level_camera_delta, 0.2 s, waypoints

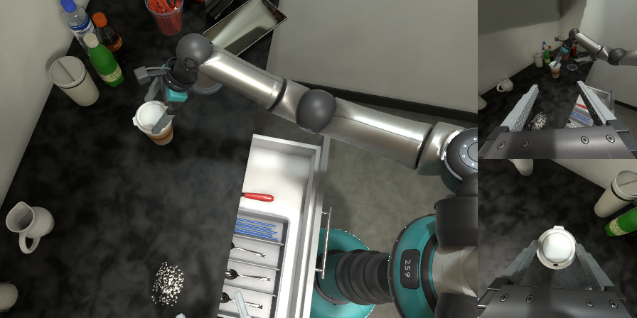R -193 742 368, -52 84 -15, -28 0 96, 78. L -32 558 -53, -31 34 89, 94 -6 35, 80. Camera 1015, 2 95 32, 100 -2 0

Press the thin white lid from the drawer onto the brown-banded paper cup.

R501506500500500500482
